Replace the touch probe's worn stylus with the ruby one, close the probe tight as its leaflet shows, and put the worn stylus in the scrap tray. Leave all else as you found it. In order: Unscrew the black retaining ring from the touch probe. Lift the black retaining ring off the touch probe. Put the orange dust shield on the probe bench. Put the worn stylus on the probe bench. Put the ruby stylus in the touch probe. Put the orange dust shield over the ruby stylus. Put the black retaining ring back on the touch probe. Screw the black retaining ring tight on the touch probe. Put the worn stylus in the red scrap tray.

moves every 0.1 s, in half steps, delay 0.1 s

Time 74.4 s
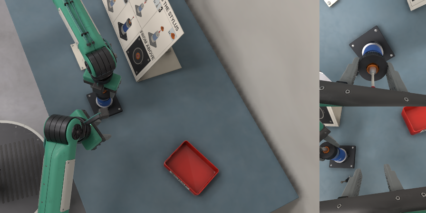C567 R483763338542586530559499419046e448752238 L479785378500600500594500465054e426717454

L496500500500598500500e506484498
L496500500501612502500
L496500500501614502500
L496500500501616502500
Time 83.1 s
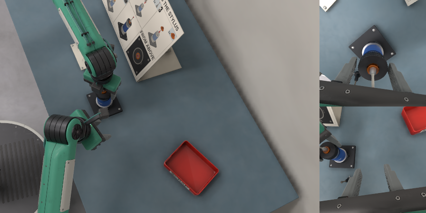C567 R483763338542586530559499419046e447752237 L479785378500600500595500469065e426717455

L496500500500384500500
L498498501500384500500e496520495
L498500501499384498500
L498498501499384498500
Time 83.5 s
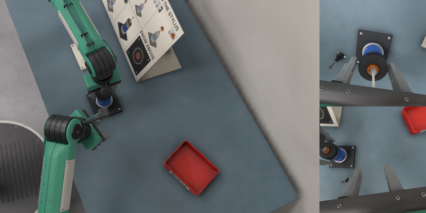C567 R483763338542586530559499419046e448752237 L479785378500600500586500550065e425722454

L496500500500384500500e494524496
L498498501499384498500
L498498501499386498500
L498498501497386499500e493526494
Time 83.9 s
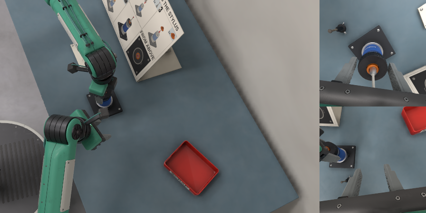C567 R483763338542586530559499419046e448752237 L479785378500600500520500598065e423726453

L498498501499384498500
L498498501499384498500
L497498499499384498500e492528491
L497498499497384499500
